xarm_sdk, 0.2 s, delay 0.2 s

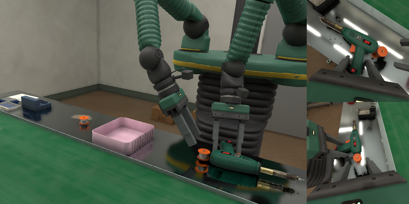R 464 -68 71, -2 56 -83, 100 5 0, 58. L 393 27 19, 38 9 -92, 25 -97 0, 60. Camera 1124 60 373, -89 -35 -29, -38 92 5
right.set_servo_cartesian([464.4, -67.9, 70.9, 179.8, -33.9, 92.9])
right.set_gripper_position(448)
left.set_servo_cartesian([392.8, 26.9, 19.4, 179.7, -23.3, 14.4])
left.set_gripper_position(464)

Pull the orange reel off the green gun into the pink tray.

right.set_servo_cartesian([464.5, -67.8, 70.9, 179.8, -33.9, 92.8])
left.set_servo_cartesian([393.1, 26.6, 19.4, 179.9, -23.1, 14.2])
left.set_gripper_position(35)
